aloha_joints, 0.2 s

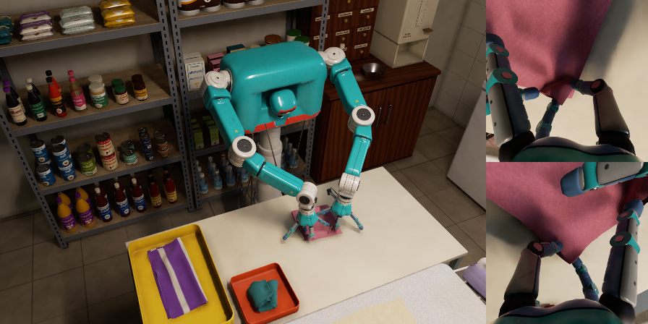R joints 66 13 -80 48 76 -63 51, 535 -74 28, 6 6 -100, 100 -5 6, 21, tips 0 -17 123, 92 0 112, 0 17 123, -97 0 108. L joints 67 12 -83 43 83 -60 5, 542 62 28, 5 -13 -99, -78 61 -12, 20, tips 0 17 123, 96 0 108, 0 -17 123, -96 0 108. Torso joints 575. Base. Camera 1444 -677 1307, -72 26 -64, 36 93 -2
[1.177, 0.204, -1.442, 0.746, 1.457, -1.046, 0.092, 0.16, 0.000, 0.017, 0.123, 0.096, 0.000, 0.108, 0.000, -0.017, 0.123, -0.096, 0.000, 0.108, 1.151, 0.233, -1.401, 0.833, 1.322, -1.108, 0.896, 0.16, 0.000, -0.017, 0.123, 0.092, 0.000, 0.112, 0.000, 0.017, 0.123, -0.097, 0.000, 0.108, 0.575, 0.000, 0.000, 0.000]

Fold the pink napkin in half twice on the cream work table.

[1.167, 0.217, -1.430, 0.750, 1.447, -0.998, 0.077, 0.16, 0.000, 0.017, 0.123, 0.097, 0.000, 0.109, 0.000, -0.017, 0.123, -0.096, 0.000, 0.108, 1.157, 0.244, -1.429, 0.851, 1.293, -1.064, 0.920, 0.16, 0.000, -0.017, 0.123, 0.096, 0.000, 0.108, 0.000, 0.017, 0.123, -0.097, 0.000, 0.108, 0.575, 0.000, 0.000, 0.000]
